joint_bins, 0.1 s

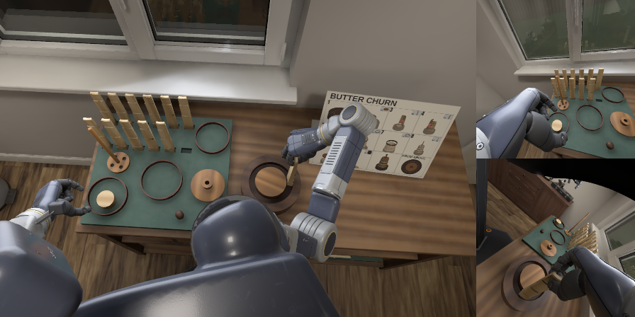R joints 95 40 -45 69 64 -115 -107, 269 -504 267, 1 3 -100, 42 91 3, 5, tips 16 37 124, 23 57 125, 6 56 125, -10 43 56, -22 42 51. L joints -9 1 -4 127 11 -85 25, 399 60 366, 0 -42 -91, -100 0 0, 29, tips 15 -16 124, 15 -77 126, 6 -43 74, -10 -40 66, -21 -39 59. Torso joints 829. Base. Camera 9 -177 1195, 34 -18 -92, -46 -89 0

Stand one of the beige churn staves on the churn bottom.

128 127 128 127 127 129 127 0 128 128 128 128 128 128 128 128 128 128 128 128 128 128 128 128 128 128 128 128 128 128 77 128 128 128 128 128 128 128 128 128 128 128 128 128 128 128 128 128 128 128
